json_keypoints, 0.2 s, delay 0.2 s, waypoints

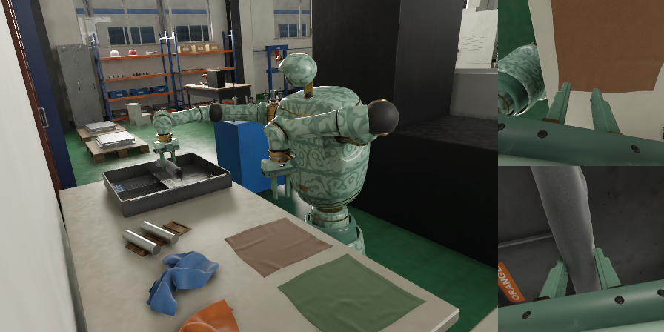R 611 -414 104, 1 0 -100, -100 -3 -1, 36. L 444 230 132, 0 0 -100, 97 -25 0, 30. Base. Camera 1020 1025 570, -48 -82 -32, -85 52 -7
{"right": {"points": [610.5, -414.4, 223.5, 639.3, -413.4, 103.7, 583.3, -415.1, 103.4]}, "left": {"points": [444.8, 230.0, 252.4, 468.2, 223.7, 132.2, 420.3, 236.3, 132.5]}, "base": [0.0, 0.0, 0.000]}

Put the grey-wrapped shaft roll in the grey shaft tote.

{"right": {"points": [613.4, -414.7, 197.5, 637.5, -413.9, 77.6, 591.1, -415.3, 77.3]}, "left": {"points": [444.3, 230.2, 252.2, 467.8, 223.7, 132.2, 419.9, 236.7, 132.3]}, "base": [-0.1, -0.4, 0.000]}
